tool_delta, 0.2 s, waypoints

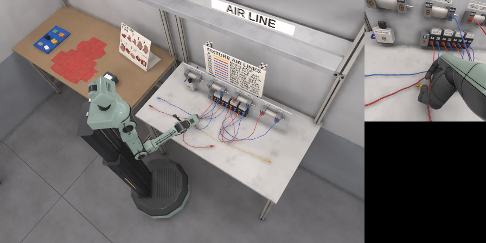R -219 1899 1109, -21 90 39, 88 0 48, 9, tips 22 36 129, 24 77 131, 8 52 89, -13 49 79. Base. Camera 1925, -13 86 50, 99 15 0

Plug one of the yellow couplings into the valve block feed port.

R500500500500500500501t500500500i500500500m500500500r500500500 B500500500
